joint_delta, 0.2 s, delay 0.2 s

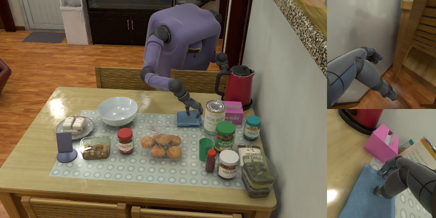R joints 64 49 -23 69 74 -79 -38, 645 -443 798, -1 -1 -100, 80 60 -1, 30, tips 17 17 106, 26 63 106, 7 63 106. L joints 4 10 -28 132 -1 -80 63, 418 82 665, 1 -54 -84, -92 -32 20, 83, tips 17 11 104, 26 -92 107, 7 -92 107. Torso joints 178. Camera 1559 -1417 1794, -62 52 -59, 64 77 0

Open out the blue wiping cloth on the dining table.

R496499500498500504497501t500500500i500500500m500500500
